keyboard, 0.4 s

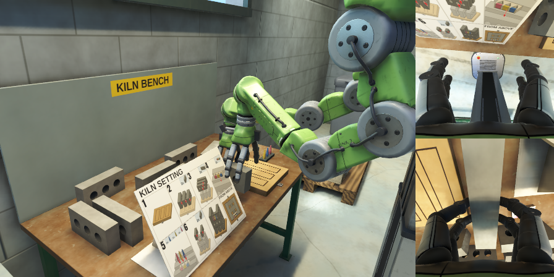R 105 537 1106, 0 100 -1, -64 -1 -77, 43, tips 18 -29 146, 18 30 146, -18 30 146, -18 -29 146. L 127 413 835, 0 100 0, 53 0 85, 126, tips 18 74 147, 18 -74 147, -18 -74 147, -18 74 147. Base. Camera 681, 1 35 94, 100 -3 0

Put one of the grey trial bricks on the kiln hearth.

R> d3 r1 w5 x15
